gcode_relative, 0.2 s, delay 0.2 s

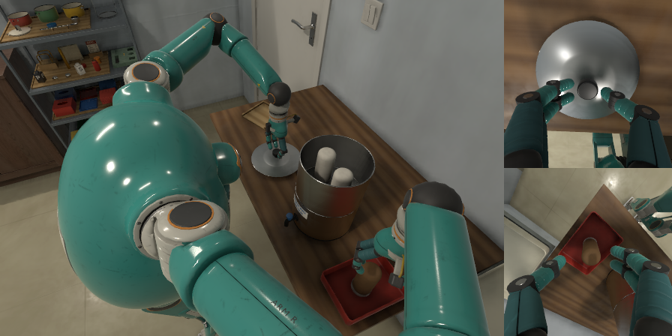R 379 -344 186, 0 0 -100, -68 73 0, 66, tips 0 -42 145, 12 41 147, -12 41 147. L 401 196 51, 0 0 -100, 0 -100 0, 38, tips 0 27 145, 12 -28 146, -12 -28 146. Base. Camera 56 -470 770, 24 63 -74, 93 -38 -3

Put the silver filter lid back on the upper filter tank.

T1 G91 G1 X0.0 Y0.0 Z0.0 A0.0 B0.0 C0.0 S66.0
T2 G91 G1 X0.1 Y0.3 Z-1.3 A0.0 B0.0 C0.0 S46.0
